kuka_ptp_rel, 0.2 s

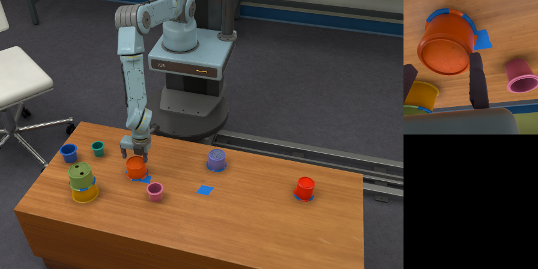R joints 6 68 13 90 -36 30 18, 610 23 468, 0 0 -100, 0 100 0, 72. Torso joints 307. Base. Camera 1645 521 1582, -73 -19 -66, -26 97 0

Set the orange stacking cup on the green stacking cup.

PTP_REL {A1 -0.18, A2 1.25, A3 -0.11, A4 -1.32, A5 0.02, A6 0.03, A7 -0.17}
